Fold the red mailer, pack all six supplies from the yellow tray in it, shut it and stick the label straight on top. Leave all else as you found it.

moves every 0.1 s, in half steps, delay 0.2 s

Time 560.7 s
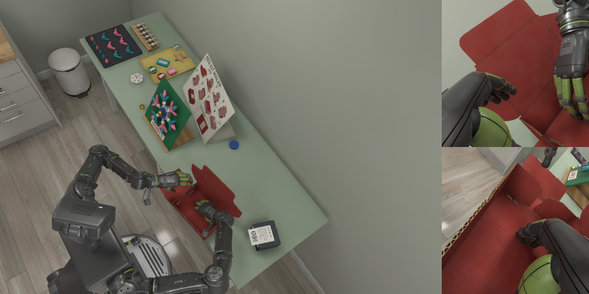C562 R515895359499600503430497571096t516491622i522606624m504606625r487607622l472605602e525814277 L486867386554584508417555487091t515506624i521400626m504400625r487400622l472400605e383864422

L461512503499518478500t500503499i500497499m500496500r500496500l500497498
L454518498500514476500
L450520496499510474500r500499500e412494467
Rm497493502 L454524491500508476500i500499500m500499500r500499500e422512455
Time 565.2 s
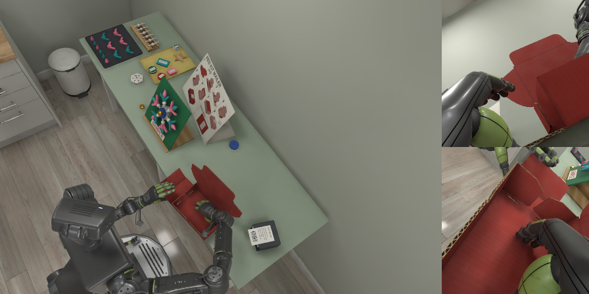C562 R515895359499600503430497572096t516492622i522606624m504607625r487607622l472605602e525814277 L473888384591524533478597491096t515512623i521394624m504394625r487393622l473399604e361894328

Rt499501499
hold
Lt500498500
hold
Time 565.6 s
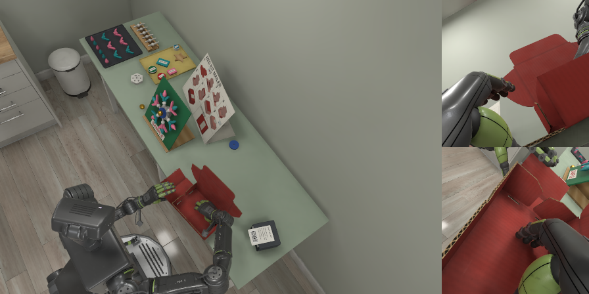C562 R515895359499600503430498572096t515491623i522606624m504606625r487607622l472605602e525814277 L473888384591524533478597491096t515513623i521394624m504394625r487393622l473399604e361894328

hold
Lt500501500
hold
hold
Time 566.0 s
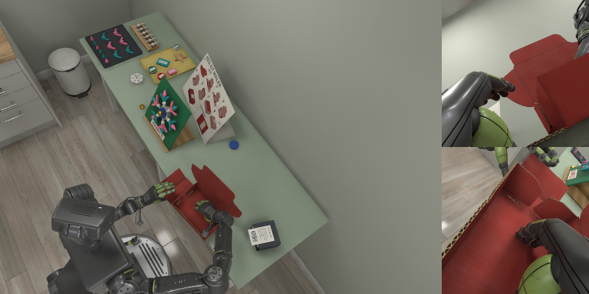C562 R515895359499600503430497572096t515492622i522606624m504607625r487607622l472605602e525814277 L473888384591524533478597491096t515511623i521394624m504394625r487393622l473399604e361894328

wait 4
Lt500498501
Rt500500501m499490503
hold
hold
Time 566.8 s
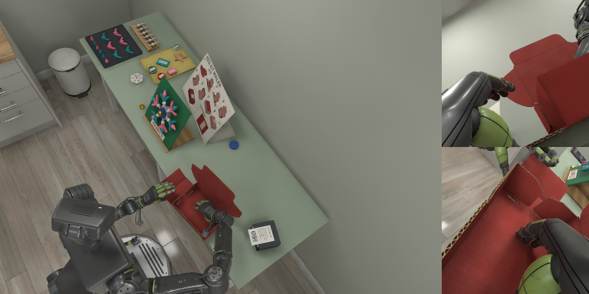C562 R515895359499600503430497572096t515492622i522606624m504607625r487607622l472605602e525814277 L473888384591524533477597491096t515513623i521394624m504394625r487393622l473399604e361894328

hold
Rm499491502
Ll499497498
hold
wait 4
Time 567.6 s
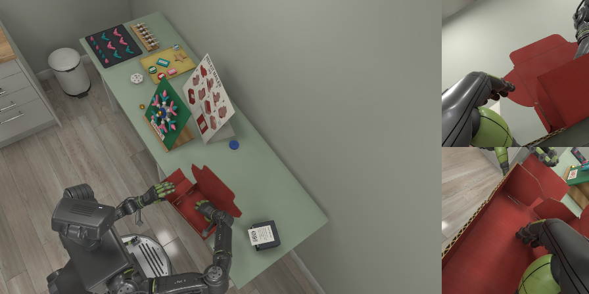C562 R515895359499600503430498572096t515492623i522606624m504606625r487607622l472605602e525814277 L473888384591524533477597491096t515512623i521394624m504394625r487393622l473399604e361894328

Rt501500500
hold
hold
Rm499492503
hold
hold
Rm499492502
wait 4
Lt500500499
hold
hold
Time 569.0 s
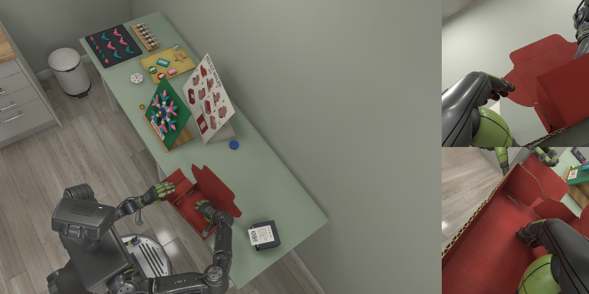C562 R515895359499600503430498572096t516492623i522606624m504606625r487607622l472605602e525814277 L473888384591524533477597491096t515512623i521394624m504394625r487393622l473399604e361894328

Lt500501500
L501498502
L500494503e495500506
L500490503502500499500e491500511
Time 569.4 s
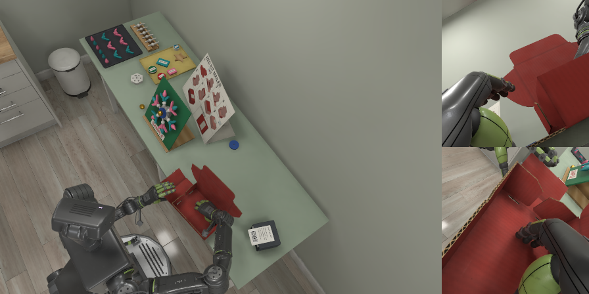C562 R515895359499600503430498572096t516492623i522606624m504606625r487607622l472605602e525814277 L473888384591524533478597491096t515512622i521394624m504394625r487393622l473399604e361894328

L498486504e491500511
Rm498492502 L498484504500500497500e491500511
L495482503500500497500t499498501e489500513
L498480504502502496500e488502518
